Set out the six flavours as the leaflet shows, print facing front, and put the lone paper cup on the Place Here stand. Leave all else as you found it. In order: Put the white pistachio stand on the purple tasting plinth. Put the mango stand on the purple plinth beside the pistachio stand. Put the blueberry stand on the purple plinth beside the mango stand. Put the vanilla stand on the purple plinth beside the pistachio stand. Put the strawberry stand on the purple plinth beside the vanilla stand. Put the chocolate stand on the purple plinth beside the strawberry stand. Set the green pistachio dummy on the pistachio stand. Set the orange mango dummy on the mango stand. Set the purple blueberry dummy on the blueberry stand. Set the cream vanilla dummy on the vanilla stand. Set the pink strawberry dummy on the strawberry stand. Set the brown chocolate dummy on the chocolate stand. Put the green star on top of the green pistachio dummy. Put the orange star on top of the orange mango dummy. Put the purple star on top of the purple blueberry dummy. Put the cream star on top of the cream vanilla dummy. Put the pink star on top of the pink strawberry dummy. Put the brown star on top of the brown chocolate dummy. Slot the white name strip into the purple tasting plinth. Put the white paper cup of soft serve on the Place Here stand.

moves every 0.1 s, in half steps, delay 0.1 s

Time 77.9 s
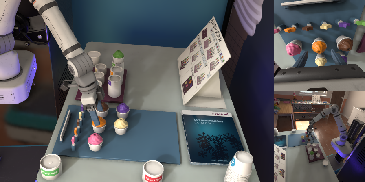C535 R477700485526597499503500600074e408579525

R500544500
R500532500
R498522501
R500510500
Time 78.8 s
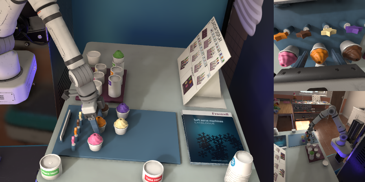C535 R477708485526597500503500600071e412582522

hold
hold
hold
hold
hold
R500500500500500500495
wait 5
R500488500
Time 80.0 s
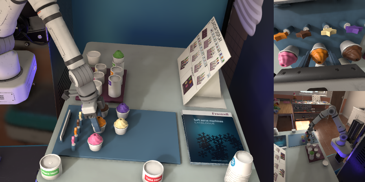C535 R477708485526597499503500600053e412582522

R501476502
R500452509
R502434521
R507424551
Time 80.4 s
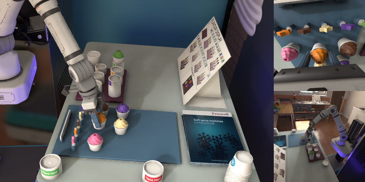C535 R477700487526597499503500600053e408578526

R512428577
R517438598
R515450608
R518460613
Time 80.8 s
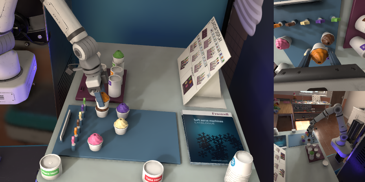C535 R480687505526597499504500600053e401571539

R517468616
R517472616
R517478616
R518482618
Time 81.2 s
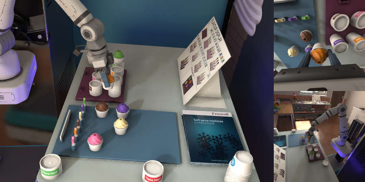C535 R483681528526597499504500600053e398568549

R517488620
R517492620
R517498616
R516506601
